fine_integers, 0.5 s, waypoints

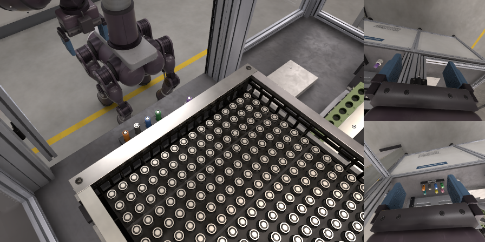R 531 -355 265, 0 0 -100, 0 100 0, 94. L 516 119 259, 0 0 -100, 0 100 0, 94. Camera 1160 -542 744, -43 37 -82, 64 77 2
53056,-35538,26540,1,-31392,7,9400,51583,11850,25917,12,31408,7,9400

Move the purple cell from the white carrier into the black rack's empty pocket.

67706,-21372,25349,-29,-31431,-52,4368,51625,11885,25863,9,31417,0,9400
